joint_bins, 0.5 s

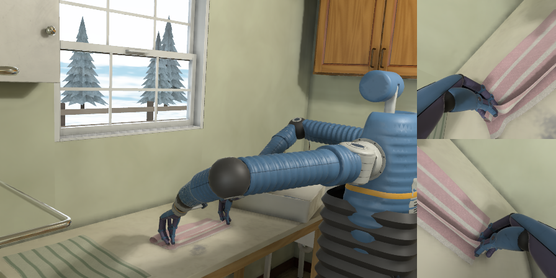R joints 94 8 -116 104 48 -73 111, 620 168 21, 0 0 -100, 100 0 0, 0, tips 15 32 144, 24 47 143, 6 47 143, -11 41 138. L joints 100 79 -124 114 49 -40 56, 620 516 23, 0 -1 -100, -100 0 0, 0, tips 14 -34 144, 24 -43 143, 6 -47 143, -11 -42 137. Torso joints 451. Camera -521 1585 703, 66 -73 -16, -73 -68 5

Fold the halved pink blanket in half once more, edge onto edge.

137 130 135 130 133 123 122 0 128 128 128 128 128 128 128 128 128 128 128 128 132 137 138 135 117 129 131 0 128 128 128 128 128 128 128 128 128 128 128 128 129
